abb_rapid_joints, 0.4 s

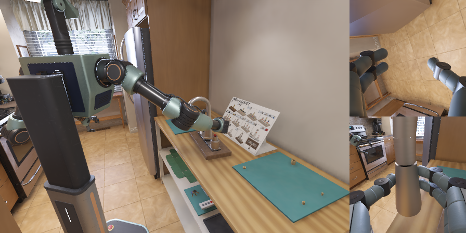R joints -9 56 59 -28 87 154, 421 -458 1080, 49 87 -7, 87 -49 2, 28, tips 0 -24 145, 12 20 146, -12 22 146. L joints -27 21 124 8 -54 20, 432 303 968, 67 2 -74, -74 -8 -67, 60, tips 0 39 145, 12 -38 146, -12 -38 146. Torso joints 872. Base. Camera -566 -646 1498, 89 26 -37, 26 -96 -5
T_ROB_R: MoveAbsJ [-9.2,56.4,59.1,-28.5,87.3,154.0], vmax, fine, tool0;
T_ROB_R: g_MoveTo 28.3;
T_ROB_R: Set_thumb [0.0,-24.2,144.7];
T_ROB_R: Set_index [11.5,20.0,146.1];
T_ROB_R: Set_middle [-11.5,22.5,146.2];
T_ROB_L: MoveAbsJ [-26.7,21.1,124.0,7.9,-54.5,19.9], vmax, fine, tool0;
T_ROB_L: g_MoveTo 59.7;
T_ROB_L: Set_thumb [0.0,39.1,145.4];
T_ROB_L: Set_index [11.5,-37.5,146.5];
T_ROB_L: Set_middle [-11.5,-37.9,146.4];
Set_torso [871.6];
Set_base [0.0,0.0,0.0];

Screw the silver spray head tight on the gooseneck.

T_ROB_R: MoveAbsJ [-9.3,56.4,59.1,-28.3,87.2,153.8], vmax, fine, tool0;
T_ROB_R: g_MoveTo 36.6;
T_ROB_R: Set_thumb [0.0,-29.1,145.2];
T_ROB_R: Set_index [11.5,24.7,146.5];
T_ROB_R: Set_middle [-11.5,27.2,146.5];
T_ROB_L: g_MoveTo 60.0;
T_ROB_L: Set_thumb [0.0,39.6,145.4];
T_ROB_L: Set_index [11.5,-37.5,146.3];
T_ROB_L: Set_middle [-11.5,-38.2,146.5];
